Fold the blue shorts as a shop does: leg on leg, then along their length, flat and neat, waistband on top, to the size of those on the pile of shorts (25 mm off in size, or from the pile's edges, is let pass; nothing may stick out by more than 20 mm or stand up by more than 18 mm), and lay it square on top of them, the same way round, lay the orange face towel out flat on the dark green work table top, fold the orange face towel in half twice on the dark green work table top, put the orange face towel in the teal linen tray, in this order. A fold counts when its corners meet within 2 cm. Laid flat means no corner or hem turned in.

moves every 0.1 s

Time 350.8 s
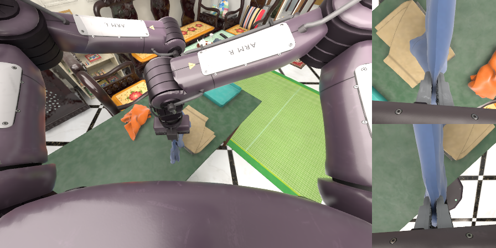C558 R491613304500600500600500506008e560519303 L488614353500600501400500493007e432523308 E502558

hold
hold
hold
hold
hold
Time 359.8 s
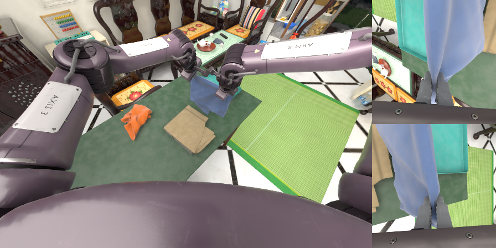C558 R552615371523581554559444559007e590523296 L515615404523581555442556441007e447543313 E502558

R507508507 L506507508502500499500
R508508508e504514503 L507508508
R508507507e507518503 L506508507502500499500
R506508503 L504508503
R502509500500500499500 L501510500
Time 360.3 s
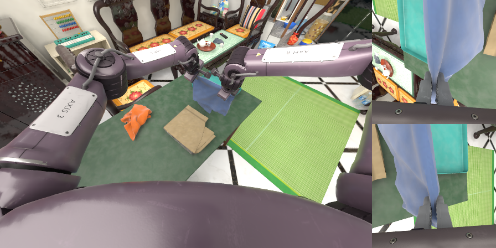C558 R556620375523581554559445559007e592528297 L518620408524579556442558443007e453548313 E502558

R498511497 L497512497501500499500
R495512496 L494513495
R493512494 L492512494
R493511493500500499500 L492511492500500499500
R493511491 L492511490
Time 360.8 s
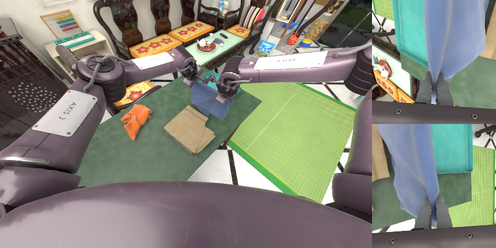C558 R555627374523581554559444559007e590532299 L517627407525579556443559443007e450551313 E502558

R492510490500500499500 L493510489
R491509489 L492509489e493501500
R491509489 L491509489500500499500
R492509489500500499500 L492508490
R492509489 L492509490
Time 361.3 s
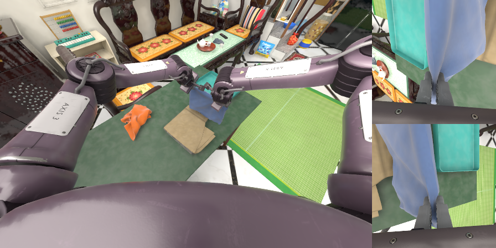C558 R551633369525581553558444559007e587535302 L513633402526579556443559443007e443553313 E502558

R492509489 L492509490500501499500
R492509490 L491509490
R492509490500501499500 L491509489
R492509490 L491509489
R492509490 L491510489500500499500
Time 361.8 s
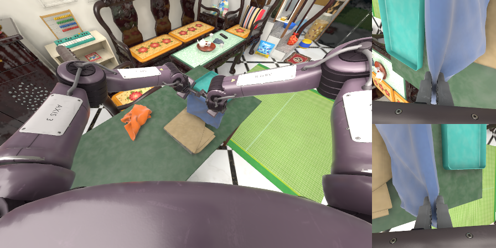C558 R546640364526581553558443559007e584538304 L508639396527579556443560443007e436554313 E502558

R492509490500500499500 L491509490
R494507491 L493507492
R496504493 L496504494
R498502496 L497502496
hold
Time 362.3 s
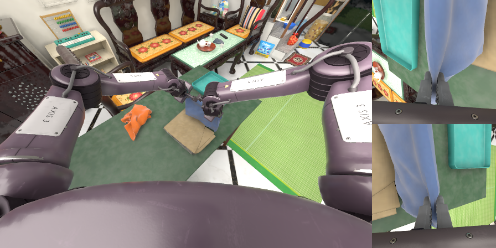C558 R544643361527581552557443559007e581541305 L505643393527578556444560443007e432556312 E502558

hold
hold
L500498499499500499500
hold
L499499499500500500500
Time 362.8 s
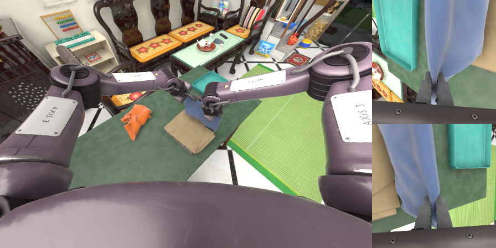C558 R544643361527581552557443559007e581541305 L505643393528579555444560443007e432556312 E502558

hold
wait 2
R498499496 L498500497
R496500494 L496501494
R494502492 L494502491501500499500
R492502490 L492502490
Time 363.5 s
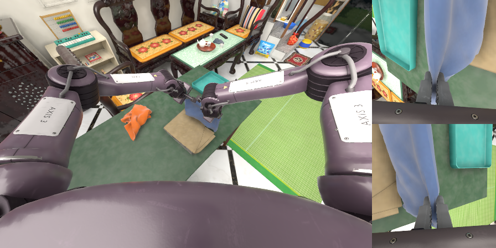C558 R542644359527581552557443559007e580542306 L504644391528579555444560443007e429556312 E502558

R491502489500500499500 L491502489500500499500
R491503489 L492502489500500498500
R491503489 L492503489
R491504489 L491505489
R492505490 L492505490501501499500
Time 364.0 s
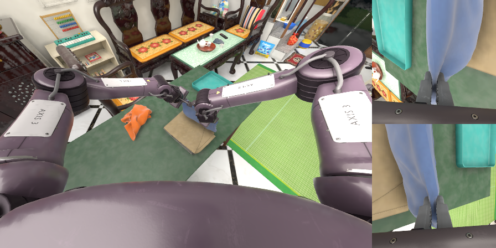C558 R538646354527581552557443559007e576544307 L500646386530578555445561443007e423556310 E502558

R493506491500500499500 L492506490
R493506490 L493506491500500499500
R493506490 L493506492500500499500
R493506490 L493506491
R493506490 L493506490500500499500
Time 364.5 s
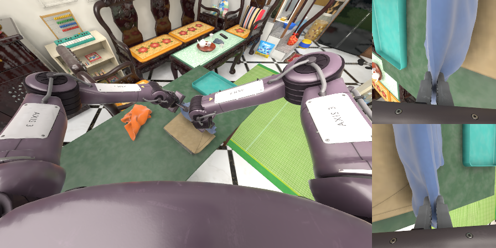C558 R533650349528581552557442559007e571547308 L495650382531577555446562444007e417558308 E502558

R493507490 L493506490e495501498
R493507491499500499500 L493507491501500499500
R494507492 L494507492501501499500
R494507491 L494507492500501498500
R494508490 L494507492
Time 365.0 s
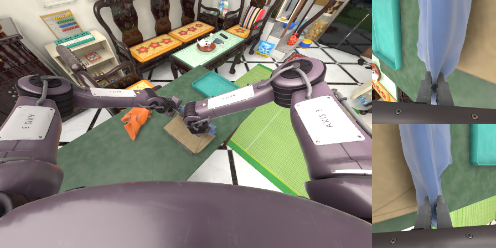C558 R529654345529581551556442559007e567551309 L492654377534576555447564444007e413559306 E502558

R494508491 L494507491500500499500
R494508491 L494507491
R495508491 L494508492500500499500
R496506493500500499500 L496507494
R497504495 L497504495501500499500
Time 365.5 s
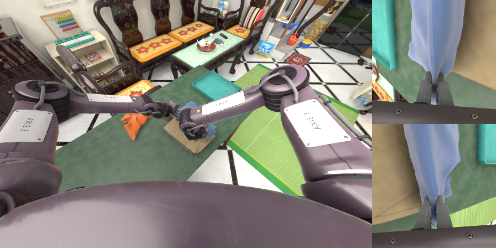C558 R526658341529581551556442559007e562555309 L489658374535576555448564444007e410561304 E502558

L499501497
L500500498
hold
R501499498
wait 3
L501499499
hold
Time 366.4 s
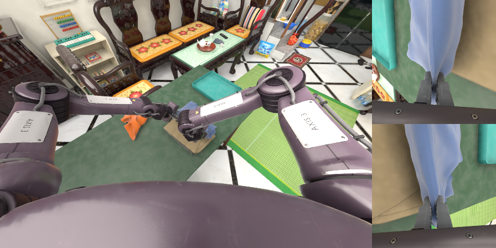C558 R526659340529581551556442559007e561556309 L488659373535575556448565445007e410562304 E502558

hold
hold
R500501498 L499501497
R498503496 L498503495500501499500
R497506494 L496505493
R496508492 L495507492500500499500
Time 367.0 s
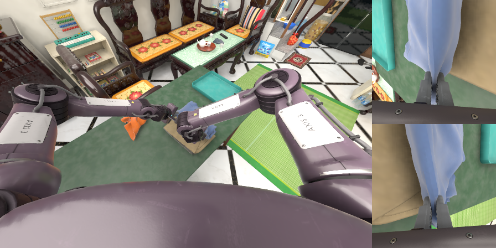C558 R525662339529581551556442559007e560557309 L487662371536575555448565445007e409562303 E502558

R495509491 L495509491500500499500
R496509491 L495509492501500498500
R496509492500501499500 L495509492
R496509492 L495509492500501499500
R495509492 L495508493500501498500e500503499
